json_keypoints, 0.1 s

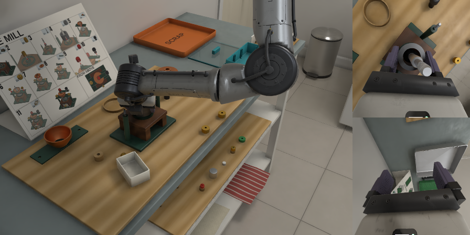R 583 -214 1226, 0 0 -100, 0 100 0, 94. L 191 8 956, -54 -28 -79, -46 89 -1, 55. Base. Camera 829 525 1526, -68 -42 -60, -53 85 0
{"right": {"points": [583.2, -213.5, 1345.5, 583.3, -270.6, 1225.6, 583.3, -156.6, 1225.5]}, "left": {"points": [255.6, 41.7, 1051.4, 173.8, 40.8, 956.1, 207.9, -25.5, 956.6]}, "base": [0.0, 0.0, 0.000]}

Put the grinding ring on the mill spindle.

{"right": {"points": [583.2, -213.4, 1345.5, 583.3, -270.5, 1225.6, 583.3, -156.5, 1225.5]}, "left": {"points": [255.2, 42.6, 1046.4, 175.5, 37.2, 951.1, 205.2, -20.3, 951.5]}, "base": [-0.2, 0.0, 0.000]}
